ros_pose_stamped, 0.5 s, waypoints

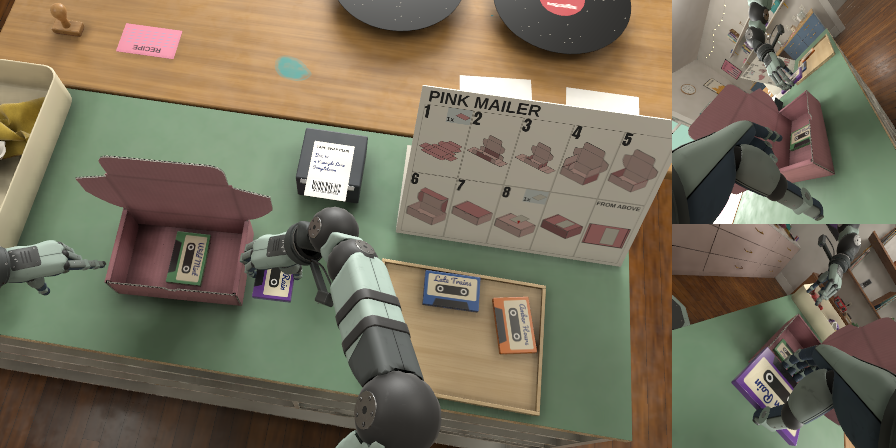R 548 -164 111, 0 0 -100, 10 99 0, 58, tips 13 4 104, 18 75 105, 3 75 105, -10 75 102. L 527 158 138, 8 -16 -98, -41 90 -18, 61, tips 13 11 103, 13 -89 104, 5 -37 62, -8 -33 56. Base. Camera 224 -263 1100, 38 0 -92, 1 -100 1
right_pose: {position: {x: 0.5475, y: -0.1643, z: 0.1106}, orientation: {x: -0.051, y: -0.999, z: 0.002, w: 0.001}}
right_gripper: {position: 0.0584}
right_thumb: {thumb_x: 0.0132, thumb_y: 0.0038, thumb_z: 0.1044}
right_index: {index_x: 0.0180, index_y: 0.0745, index_z: 0.1050}
right_middle: {middle_x: 0.0032, middle_y: 0.0749, middle_z: 0.1051}
right_ring: {ring_x: -0.0103, ring_y: 0.0752, ring_z: 0.1020}
left_pose: {position: {x: 0.5270, y: 0.1578, z: 0.1384}, orientation: {x: -0.210, y: 0.974, z: -0.088, w: 0.020}}
left_gripper: {position: 0.0609}
left_thumb: {thumb_x: 0.0128, thumb_y: 0.0106, thumb_z: 0.1032}
left_index: {index_x: 0.0129, index_y: -0.0891, index_z: 0.1038}
left_middle: {middle_x: 0.0052, middle_y: -0.0367, middle_z: 0.0624}
left_ring: {ring_x: -0.0081, ring_y: -0.0333, ring_z: 0.0557}
base: {forward: 0.0000, left: 0.0000, turn_left: 0.000}

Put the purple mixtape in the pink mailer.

right_pose: {position: {x: 0.5942, y: -0.0003, z: 0.0941}, orientation: {x: -0.051, y: -0.999, z: 0.000, w: 0.000}}
right_gripper: {position: 0.0434}
right_thumb: {thumb_x: 0.0140, thumb_y: 0.0281, thumb_z: 0.1022}
right_index: {index_x: 0.0177, index_y: 0.0603, index_z: 0.1042}
right_middle: {middle_x: 0.0033, middle_y: 0.0668, middle_z: 0.1042}
right_ring: {ring_x: -0.0107, ring_y: 0.0722, ring_z: 0.1021}
left_pose: {position: {x: 0.5269, y: 0.1584, z: 0.1384}, orientation: {x: -0.210, y: 0.974, z: -0.088, w: 0.020}}
left_gripper: {position: 0.0608}
left_thumb: {thumb_x: 0.0133, thumb_y: 0.0099, thumb_z: 0.1036}
left_index: {index_x: 0.0126, index_y: -0.0887, index_z: 0.1037}
left_middle: {middle_x: 0.0052, middle_y: -0.0367, middle_z: 0.0628}
left_ring: {ring_x: -0.0081, ring_y: -0.0333, ring_z: 0.0556}
